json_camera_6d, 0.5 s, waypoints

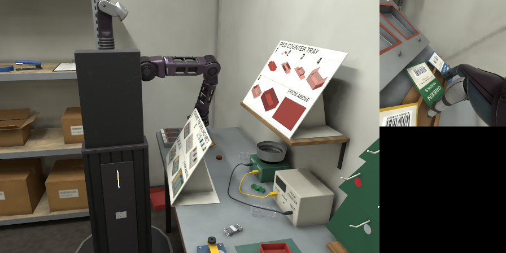R 76 31 1802, 17 92 36, -5 -35 93, 76, tips 13 -4 105, 20 85 106, 5 85 106, -8 34 55, -18 33 50. Base. Camera 705, 1 -94 -35
{"arm": {"position": [0.076, 0.031, 1.802], "rotation": [-0.985, 0.174, 0.009, -0.054, -0.351, 0.935], "gripper": 0.076, "thumb": [0.013, -0.004, 0.105], "index": [0.020, 0.085, 0.106], "middle": [0.005, 0.085, 0.106], "ring": [-0.008, 0.034, 0.055], "little": [-0.018, 0.033, 0.050]}, "base": [0.000, 0.000, 0.000]}

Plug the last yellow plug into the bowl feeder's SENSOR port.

{"arm": {"position": [0.076, 0.046, 1.808], "rotation": [-0.984, 0.179, -0.008, -0.071, -0.351, 0.934], "gripper": 0.077, "thumb": [0.013, -0.006, 0.104], "index": [0.020, 0.086, 0.104], "middle": [0.005, 0.085, 0.106], "ring": [-0.008, 0.034, 0.056], "little": [-0.018, 0.033, 0.050]}, "base": [0.000, 0.000, 0.000]}
